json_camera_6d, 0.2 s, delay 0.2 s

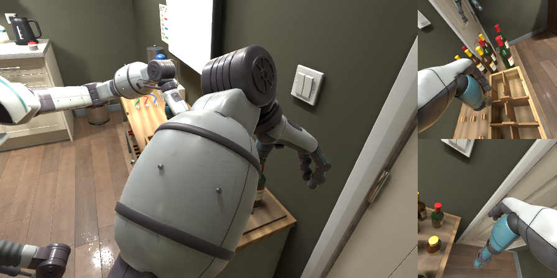R 145 85 486, -4 84 54, 99 -6 16, 119, tips 21 -13 152, 30 130 154, 6 130 155. L -121 -21 918, -2 87 49, -69 -36 62, 15, tips 21 -40 153, 29 -75 154, 5 -76 155. Base. Camera 1397, 4 -84 -54
{"right": {"position": [0.145, 0.085, 0.486], "rotation": [-0.166, -0.538, 0.827, 0.985, -0.059, 0.159], "gripper": 0.119, "thumb": [0.021, -0.013, 0.152], "index": [0.030, 0.130, 0.154], "middle": [0.006, 0.130, 0.155]}, "left": {"position": [-0.121, -0.021, 0.918], "rotation": [-0.722, 0.327, -0.610, -0.692, -0.362, 0.625], "gripper": 0.015, "thumb": [0.021, -0.040, 0.153], "index": [0.029, -0.075, 0.154], "middle": [0.005, -0.076, 0.155]}, "base": [0.000, 0.000, 0.000]}

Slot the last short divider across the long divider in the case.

{"right": {"position": [0.145, 0.085, 0.486], "rotation": [-0.166, -0.538, 0.827, 0.986, -0.059, 0.159], "gripper": 0.119, "thumb": [0.021, -0.013, 0.152], "index": [0.030, 0.130, 0.154], "middle": [0.006, 0.130, 0.155]}, "left": {"position": [-0.098, -0.029, 0.912], "rotation": [-0.480, 0.446, -0.755, -0.877, -0.232, 0.420], "gripper": 0.015, "thumb": [0.021, -0.039, 0.153], "index": [0.029, -0.075, 0.154], "middle": [0.005, -0.076, 0.154]}, "base": [0.000, 0.000, 0.000]}
